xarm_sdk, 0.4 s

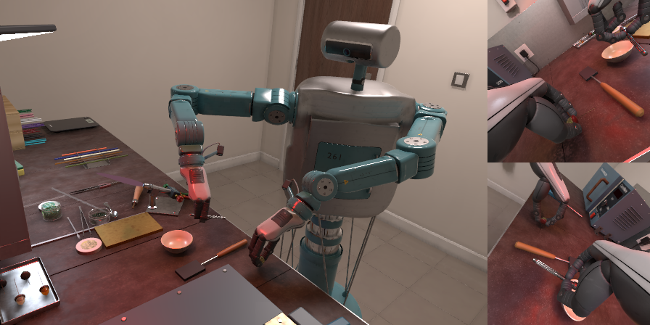R 459 -416 71, -6 -1 -100, 93 35 -6, 0, tips 18 37 107, 19 53 108, 7 44 63. L 538 -253 34, -2 -20 -98, -73 67 -13, 12, tips 15 -32 124, 21 -60 125, 4 -58 125. Camera 1238 -266 569, -92 -6 -39, -9 99 7
right.set_servo_cartesian([459.3, -415.5, 71.2, -176.6, -0.7, 110.7])
right.set_gripper_position(0)
right.move_thumb(18.3, 36.9, 106.6)
right.move_index(19.0, 52.9, 107.5)
right.move_middle(6.5, 44.4, 63.0)
left.set_servo_cartesian([537.9, -252.6, 34.0, -172.6, -9.1, -133.7])
left.set_gripper_position(106)
left.move_thumb(15.1, -31.9, 124.3)
left.move_index(20.6, -59.8, 125.1)
left.move_middle(3.7, -58.0, 125.0)

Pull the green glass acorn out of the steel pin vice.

right.set_servo_cartesian([460.0, -456.1, 69.4, -177.8, -0.8, 93.5])
right.set_gripper_position(5)
right.move_thumb(18.6, 42.0, 104.9)
right.move_index(20.3, 46.5, 102.8)
right.move_middle(6.5, 44.5, 63.0)
left.set_servo_cartesian([536.1, -251.8, 17.3, -173.1, -8.8, -133.2])
left.set_gripper_position(0)
left.move_thumb(16.4, -40.6, 121.3)
left.move_index(20.3, -53.3, 123.1)
left.move_middle(4.0, -54.7, 123.8)
